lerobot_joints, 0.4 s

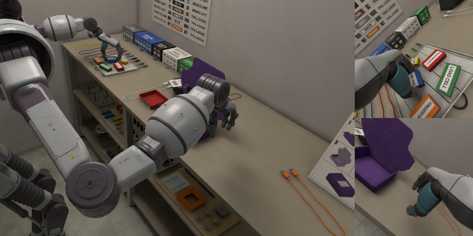R joints 27 69 10 107 72 -71 2, 635 -550 1031, 1 0 -100, 98 21 1, 60, tips 22 18 153, 29 98 155, 6 98 155. L joints 40 63 -15 94 73 -59 -15, 701 519 882, 1 0 -100, -92 40 -1, 53, tips 21 -20 153, 29 -93 154, 6 -93 154. Torso joints 479. Base. Camera -47 -1167 1697, 50 65 -57, 81 -58 6
{"right_j1.pos": 26.8, "right_j2.pos": 69.0, "right_j3.pos": 9.6, "right_j4.pos": 107.4, "right_j5.pos": 72.2, "right_j6.pos": -71.2, "right_j7.pos": 1.7, "right_grip.pos": 50, "right_thumb_x.pos": 21.5, "right_thumb_y.pos": 18.1, "right_thumb_z.pos": 153.3, "right_index_x.pos": 29.4, "right_index_y.pos": 98.0, "right_index_z.pos": 154.9, "right_middle_x.pos": 5.7, "right_middle_y.pos": 98.5, "right_middle_z.pos": 155.0, "left_j1.pos": 40.5, "left_j2.pos": 62.8, "left_j3.pos": -15.4, "left_j4.pos": 93.8, "left_j5.pos": 73.4, "left_j6.pos": -58.9, "left_j7.pos": -15.2, "left_grip.pos": 44, "left_thumb_x.pos": 21.2, "left_thumb_y.pos": -19.7, "left_thumb_z.pos": 153.2, "left_index_x.pos": 29.5, "left_index_y.pos": -92.5, "left_index_z.pos": 154.3, "left_middle_x.pos": 6.0, "left_middle_y.pos": -92.9, "left_middle_z.pos": 154.2, "t1.pos": 479.4, "forward.pos": 0.0, "left.pos": 0.0, "turn_left.pos": 0.0}

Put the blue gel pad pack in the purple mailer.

{"right_j1.pos": 26.9, "right_j2.pos": 69.0, "right_j3.pos": 9.5, "right_j4.pos": 107.3, "right_j5.pos": 72.2, "right_j6.pos": -71.2, "right_j7.pos": 1.7, "right_grip.pos": 50, "right_thumb_x.pos": 21.5, "right_thumb_y.pos": 17.7, "right_thumb_z.pos": 153.3, "right_index_x.pos": 29.4, "right_index_y.pos": 97.4, "right_index_z.pos": 154.9, "right_middle_x.pos": 5.6, "right_middle_y.pos": 98.3, "right_middle_z.pos": 154.9, "left_j1.pos": 46.0, "left_j2.pos": 65.4, "left_j3.pos": -14.6, "left_j4.pos": 97.4, "left_j5.pos": 75.8, "left_j6.pos": -66.2, "left_j7.pos": -12.1, "left_grip.pos": 32, "left_thumb_x.pos": 22.2, "left_thumb_y.pos": -38.1, "left_thumb_z.pos": 150.4, "left_index_x.pos": 29.2, "left_index_y.pos": -80.6, "left_index_z.pos": 152.3, "left_middle_x.pos": 6.2, "left_middle_y.pos": -85.3, "left_middle_z.pos": 152.4, "t1.pos": 479.6, "forward.pos": -0.1, "left.pos": -0.1, "turn_left.pos": 0.0}
